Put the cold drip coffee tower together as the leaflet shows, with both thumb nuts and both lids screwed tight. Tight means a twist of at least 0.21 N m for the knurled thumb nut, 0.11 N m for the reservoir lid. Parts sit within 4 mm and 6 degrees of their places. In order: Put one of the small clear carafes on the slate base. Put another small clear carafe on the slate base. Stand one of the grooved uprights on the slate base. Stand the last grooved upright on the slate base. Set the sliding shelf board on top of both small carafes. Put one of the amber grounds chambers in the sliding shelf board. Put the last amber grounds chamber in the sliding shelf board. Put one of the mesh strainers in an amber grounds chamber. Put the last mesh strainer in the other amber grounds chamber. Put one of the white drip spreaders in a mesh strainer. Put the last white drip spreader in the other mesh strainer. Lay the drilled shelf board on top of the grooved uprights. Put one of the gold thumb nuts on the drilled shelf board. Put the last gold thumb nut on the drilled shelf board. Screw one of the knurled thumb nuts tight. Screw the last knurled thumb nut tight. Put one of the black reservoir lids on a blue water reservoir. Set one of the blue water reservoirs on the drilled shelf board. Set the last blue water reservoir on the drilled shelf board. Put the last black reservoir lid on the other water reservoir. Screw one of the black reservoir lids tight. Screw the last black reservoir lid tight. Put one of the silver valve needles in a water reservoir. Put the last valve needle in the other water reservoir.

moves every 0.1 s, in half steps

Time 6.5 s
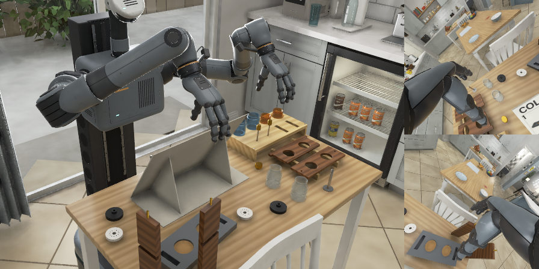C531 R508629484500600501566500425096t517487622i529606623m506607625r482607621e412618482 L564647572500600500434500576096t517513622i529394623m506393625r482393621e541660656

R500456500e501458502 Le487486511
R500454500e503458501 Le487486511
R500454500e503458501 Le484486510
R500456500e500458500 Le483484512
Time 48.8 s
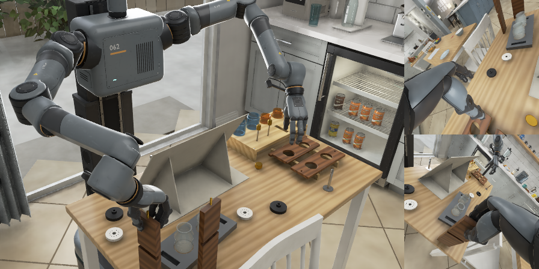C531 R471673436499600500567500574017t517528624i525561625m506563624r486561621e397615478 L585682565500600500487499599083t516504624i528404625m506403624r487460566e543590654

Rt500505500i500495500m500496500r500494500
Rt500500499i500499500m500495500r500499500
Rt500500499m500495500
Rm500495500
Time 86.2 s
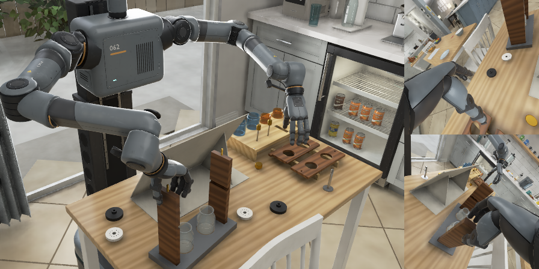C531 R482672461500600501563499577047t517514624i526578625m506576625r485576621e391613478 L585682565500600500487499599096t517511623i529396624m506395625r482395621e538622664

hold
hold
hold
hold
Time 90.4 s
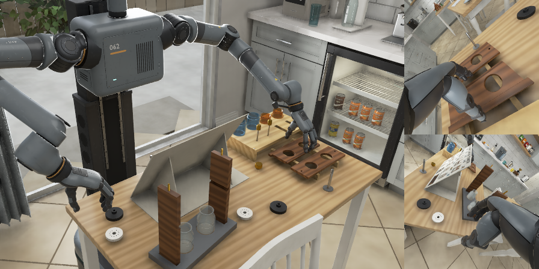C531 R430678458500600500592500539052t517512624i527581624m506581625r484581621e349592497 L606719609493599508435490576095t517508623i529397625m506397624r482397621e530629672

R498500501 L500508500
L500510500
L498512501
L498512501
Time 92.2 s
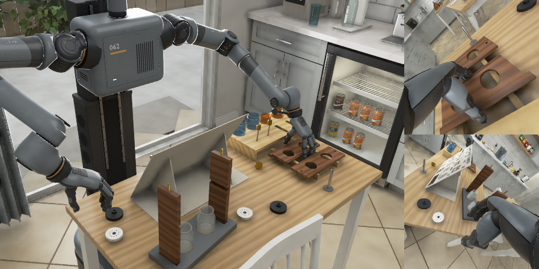C531 R430678458500600500592500539052t517512624i527581624m506581625r484581621e349592497 L606726609493599508435490576095t517509623i529398625m506397624r482397621e529634670

L498504501
L498504501
L500504500
L500504500
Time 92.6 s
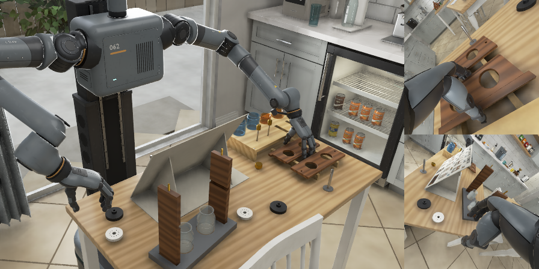C531 R430678458500600500592500539052t517512624i527581624m506581625r484581621e349592497 L606727609494599508435490576096t517509623i529397625m506397624r482397621e529635670

hold
hold
Lt500499500i500499500m500501500r500501500
Lt500494501m500505500r500505500
Lt500493501
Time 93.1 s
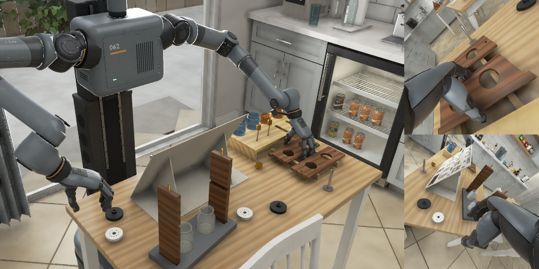C531 R430678458500600500592500538052t517512624i527581624m506581625r484581621e349592497 L606727609493599508435490576094t517508623i529396624m506399624r483399621e529635670

Lt500499500m500505500r500505500
Lm500505500r500505500
Lm500505500r500501500
Lm500505500r500499500
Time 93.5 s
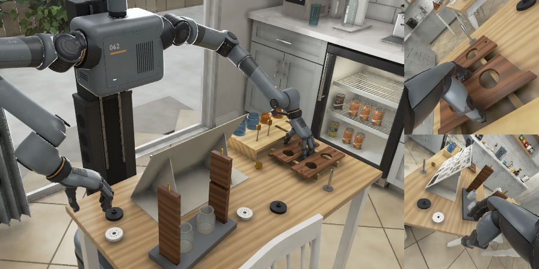C531 R430678458500600500592500539052t517512624i527581624m506581625r484581621e349592497 L606727609493599508435490576091t517509623i529397624m506405624r483402621e529635670

Lt500496501m500501500r500501500
Lt500485502i500505501m500502500
Lt500475503i499511503m500505500r500503501
Lt501468502i499514503m500508500r500505501
Li499514503
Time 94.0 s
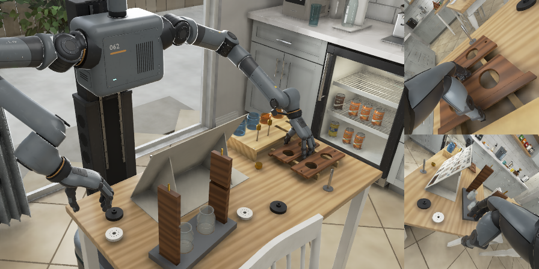C531 R430678458500600500592500539052t517512624i527581624m506581625r484581621e349592497 L606727610493599508435490576086t516506623i528400625m506406624r483403621e529635670

Li499513503m500509500r500504500
hold
Lr500505500
hold
L500496500
L500490500
L498482501
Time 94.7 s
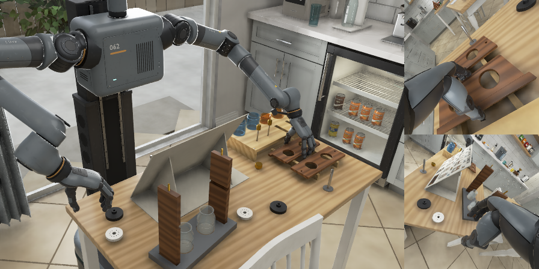C531 R430678458500600500592500539052t517512624i527581624m506581625r484581621e349592497 L606726609493599508435490576086t516506623i529399625m506407625r483404621e529634670

L498474501
L499466498r500505501e506470511
L501456497
L499448496
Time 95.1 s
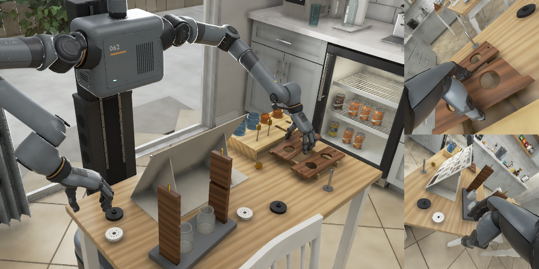C531 R430678458500600500592500538052t517512624i527581624m506581625r484581621e349593497 L605719609494599508435490576085t516505623i529399625m506408625r483405621e530629672

L498440494t503470502
R500500500 L490442478
L482448453
L477454434
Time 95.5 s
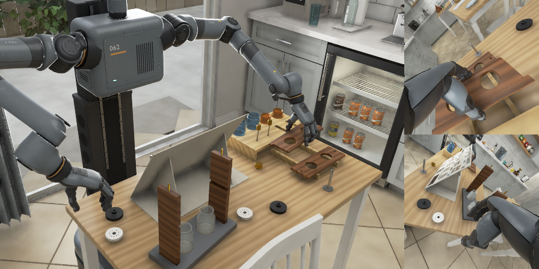C531 R430678458500600500592500539052t517512624i527581624m506581625r484581621e349593497 L603707604494599508435490576085t517505624i529399625m506408625r483406621e531621674

L476460426
L475462424
L473466425
L473462425
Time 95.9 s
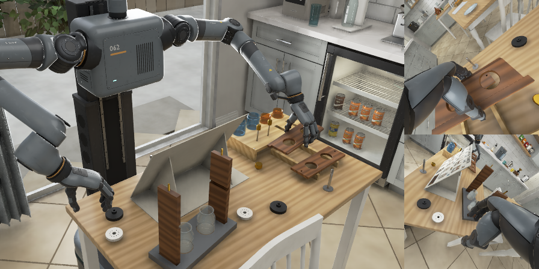C531 R430678458500600500592500539052t517512624i527581624m506581625r484581621e349593497 L598699588493599508435490575085t517505624i529399625m506408625r483406621e533623671

L473460429
L470456432
L463452432
L458448436
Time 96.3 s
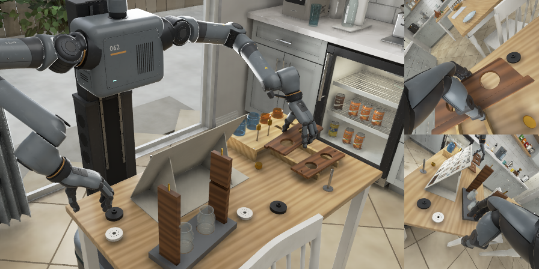C531 R430678458500600500592500539052t517512624i527581624m506581625r484581621e349593497 L592690573493599508435490575085t517505624i529399625m506408625r483406621e536625666

L453444440
L449444446t503470501i499513503r499503500
L447444451
L442444455
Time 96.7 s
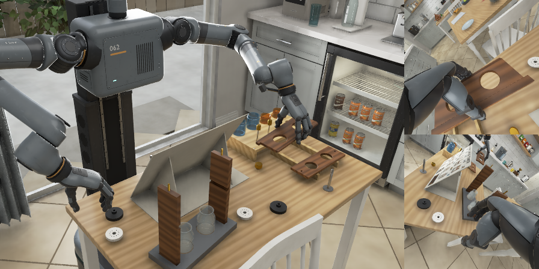C531 R430678458500600500592500539052t517512624i527581624m506581625r484581621e349593497 L581678561494599508435490575085t517505624i529399625m506408625r483406621e539625661

L440444455
L442446455
L444446456
L446448455
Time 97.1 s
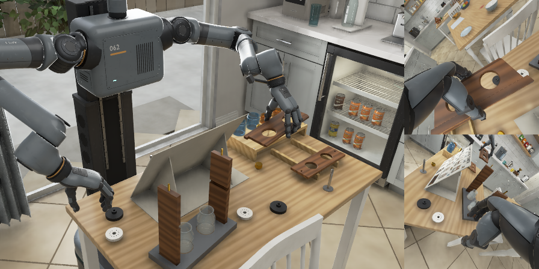C531 R430678458500600500592500539052t517512624i527581624m506581625r484581621e349593497 L568666551494600508435490575085t517505624i529399625m506408625r483406621e542626656

L442448455i500514503r499504500
L439452454
L437458454
L433464454
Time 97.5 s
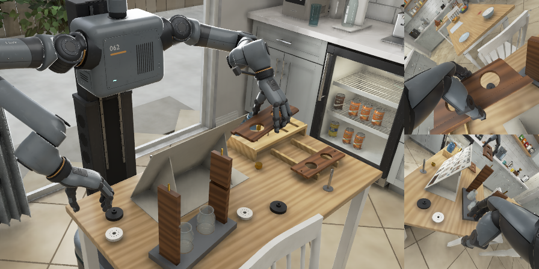C531 R430678458500600500592500539052t517512624i527581624m506581625r484581621e349593497 L556656541494599508435490575084t518505624i529399625m506408625r483407621e546627645

L431472454
L430482452501500502500i500514503r499503501
L431488450i500514503r499502501e506508428
L430494446i500514503r499503500
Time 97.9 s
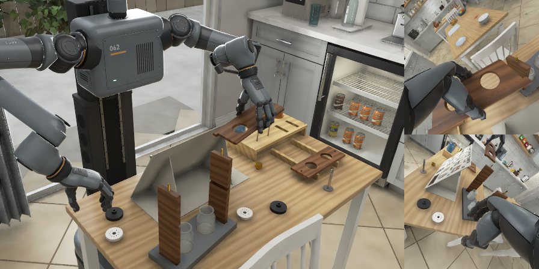C531 R430678458500600500592500539052t517512624i527581624m506581625r484581621e349593497 L541652531493599508435489575084t518504624i529399625m506408625r483407621e548630630

L430498444
L426502446
L426502446500498500500t501472501i500514503r499500500
L421506443t504472501i500514503r499498500
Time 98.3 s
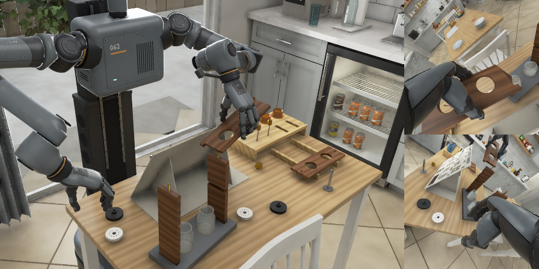C531 R431678458500600500592500539052t517512624i527581624m506581625r484581621e349592497 L526652520493599508434489575066t517491625i528405627m506412625r483409621e547632613

L422508441t501480498i499511500m500506499r500504500
R497502497 L423504442t500482494i499516496m500514498
L506500506t498500499i501486497m500502500r500503500
R501498504 L541498532t499502501i501486498m500504501r500505500
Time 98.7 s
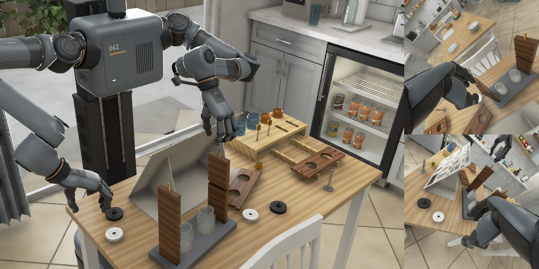C531 R429679457500600501592500538052t517512624i527581624m506581625r484581621e349592497 L514653510493599509434489575030t518468622i527419626m506423623r484412621e544633601

R506496506 L528498524t499505502i501492499m500503501r500505500
Li500500499m500504501r500505500
R499502496 Lt500498500i500502499m500505500r500505500
L496502495i500503500m500505500r500505500
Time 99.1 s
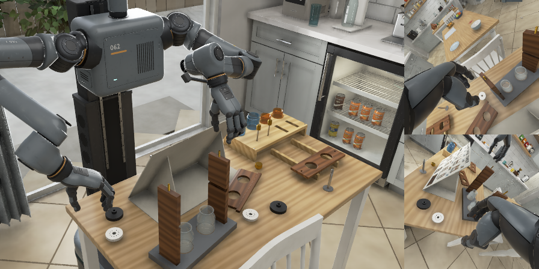C531 R431678458500600500592500539052t517512624i527581624m506581625r484581621e349593497 L518652514493599508434489575039t517472624i528408625m506425625r484417621e545634604

R498500501 Lm500506500r500505500
Lt500498500i500505500m500505500r500505500
Lm500505500r500505500
Li500504500m500506500r500505500
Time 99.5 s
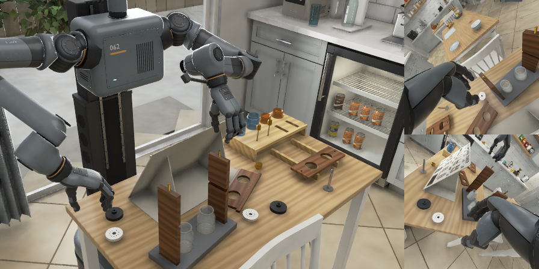C531 R431678458500600500592500539052t517512624i527581624m506581625r484581621e349593497 L518653514493599508434489575030t517470624i527414625m506432625r485424621e545634604

Lt500497500i500505500m500505500r500505500
Lm500505500r500505500
L500498500t500497500i500505500m500506500r500505500
Lt500497500i500505500m500506500r500505500
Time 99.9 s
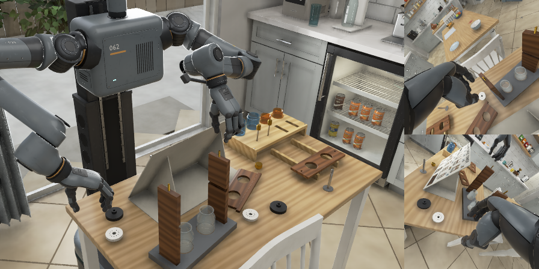C531 R430678458500600500592500539052t517512624i527581624m506581625r484581621e349593497 L518652513493599508434489575022t517467624i527419625m506439625r485430621e545634604

Lt500497500i500505500m500506500r500505500
Lt500497500i500505500m500506500r500505500
Lt500496500i500505500m500506500r500505500
Lt500496500i499505500r500505500
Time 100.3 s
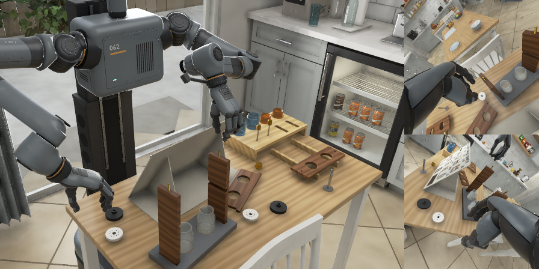C531 R430678458500600500592500539052t517512624i527581624m506581625r484581621e349593497 L518652513493599508434489575011t517464624i526425625m506446625r486436621e545634604

Lt499496500i499505500r500505500
Lt499496500i499506500r500505500
Lt500496500i499506500r500505500
Li499506500r500505500
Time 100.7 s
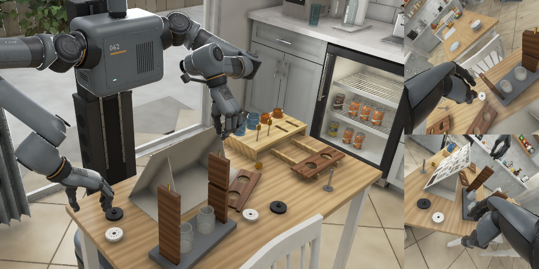C531 R430678458500600500592500539052t517512624i527581624m506581625r484581621e349593497 L518652513493599508434489575002t517459624i525432625m506448625r486442621e545634604

Li499506500r500505500
Li499506500r500505500
Li499506500
Li499506500
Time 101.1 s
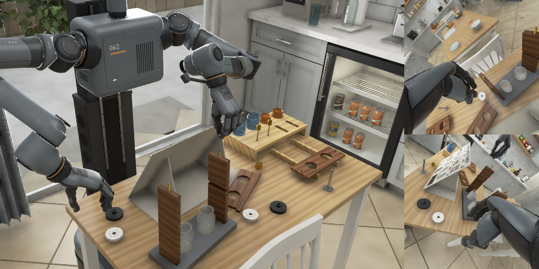C531 R430678458500600500592500539052t517512624i527581624m506581625r484581621e349593497 L518652513493599508434489575000t517458624i525440625m506448625r487448621e545634604

Li499506499
Lt500502500i500500501m500499500
Lt499516502i501484503m500489502r500505495
Lt499535502i503465502m500475504r501515479
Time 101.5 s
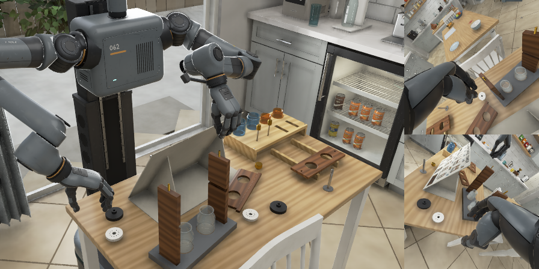C531 R430678458500600500592500539052t517512624i527581624m506581625r484581621e349593497 L518652513493599508434489575003t517462625i525439626m506445626r487450620e545634604

Lt500542500i504462499m500457501r501515459
Lt502532498i502475498m500459498r500506458
Lt501525495i502481496m500474497r499496470
Lm500486497
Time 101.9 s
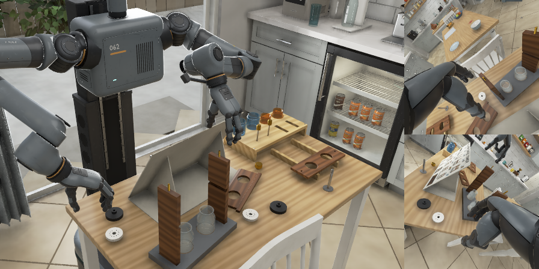C531 R430678458500600500592500539052t517512624i527581624m506581625r484581621e349593497 L518652513493599508434489575088t518505624i528400626m506399626r487463572e545634604

Lr500498495
Lr500499498
Lt500492501i500504501m500501499
L503500501500502500500t500489502m500504500
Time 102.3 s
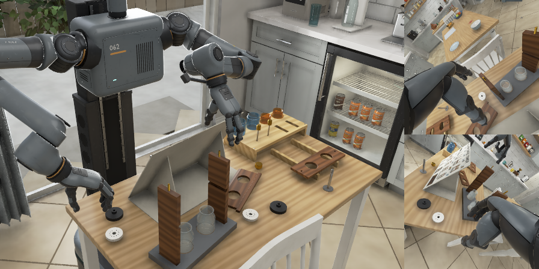C531 R430678458500600500592500539052t517512624i527581624m506581625r484581621e349593497 L518652513493599508434489575096t517511622i529395624m506394625r487460567e545634604

L508500504500504500500t500490501i499506501m500504500
L513502506500508500500t500493500i499506500m500505500
L518502509498510501500t500494500m500504500
L521502512497514499500t500493500i500504500m500505500
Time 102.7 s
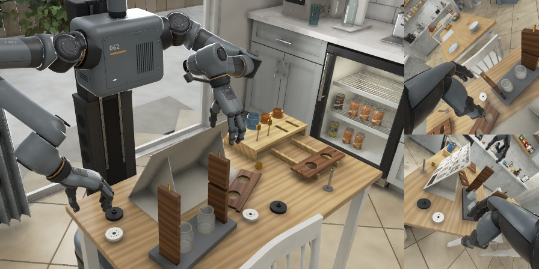C531 R430678458500600500592500538052t517512624i527581624m506581625r484581621e349593497 L520653514493599508438489578081t517499623i528403625m506400625r487460567e545634608

L524502515497518499500t500493500i500505500m500505500
L529502515498522501500t500493500i499505500m500505500
L535502515498524501500t499493500i500505500m500505500
L540504518497528499500t499494500i500505500m500505500
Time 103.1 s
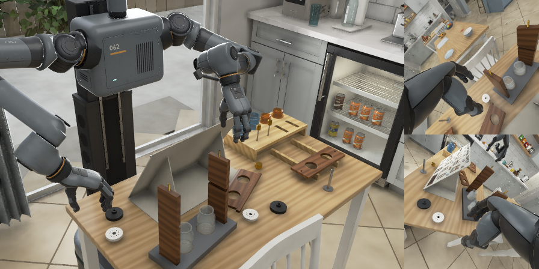C531 R430678458500600500592500539052t517512624i527581624m506581625r484581621e349593497 L526653517495600508449491586069t517492623i528408625m506405625r487460567e547633616

L544504523496530499500i500505500m500505500
L546504522496530499500t500496500i500505500m500505500
L546504522496530499500i500505500m500505500e503484552
L544504523496532499500t500497500i500505500m500505500
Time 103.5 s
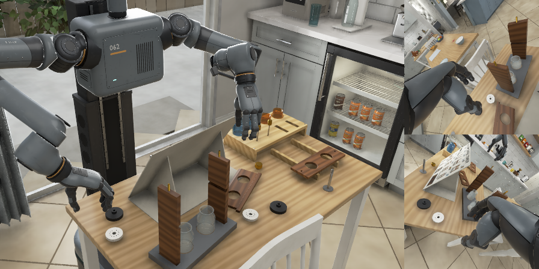C531 R430678458500600500592500539052t517512624i527581624m506581625r484581621e349593497 L537654522497600506473494596056t517486623i527415625m506412625r487460567e548631628

L543504521497532499500t500497500i500505500m500505500
L541504521497532499500t500497500i500505500m500505500
L541506521496530501500t500497500i500505500m500505500
L545506520496530501500t500497500i500505500m500505500
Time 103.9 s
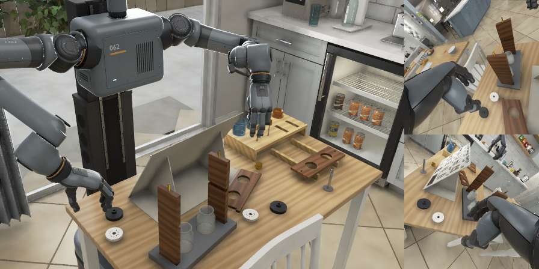C531 R430678458500600500592500539052t517512624i527581624m506581625r484581621e349593497 L546655527499600504496496600046t517483623i526421625m506418625r487460567e548628636

L545506520497532499500t500497500i500505500m500505500
L544510523497532499500t500497500i500505500m500505500
L540518524497532499500t500497500i500505500m500505500
L538530525497532499500t500497500i500505500m500505500
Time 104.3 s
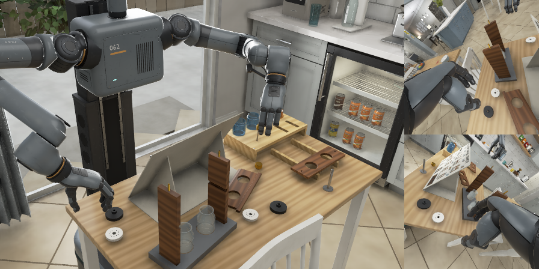C531 R430678458500600500592500539052t517512624i527581624m506581625r484581621e349593497 L555658531500600501520499598037t517479623i526428625m506424625r487460567e547627640

L533540527498532501500t500497500i500505500m500505500
L527554529500532500500t500497500i500505500m500505500
L523564530499532498500t500496500i500505500m500505500
L518576532500530500500t500496500i500505500m500505500
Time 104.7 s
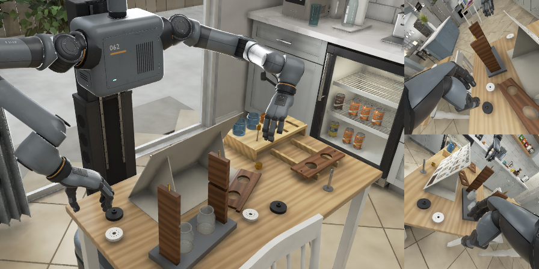C531 R430678458500600500592500539052t517512624i527581624m506581625r484581621e349593497 L562669537500600500543500590027t517476623i525434625m506431625r487460567e546631641

L516580533500530500500t500496500i500505500m500505500
L515582531500530500500t500496500i500505500m500505500
L513584530502530499500t500496500i500505500m500505500
L513584530502528499500t500496500i499505500m500505500
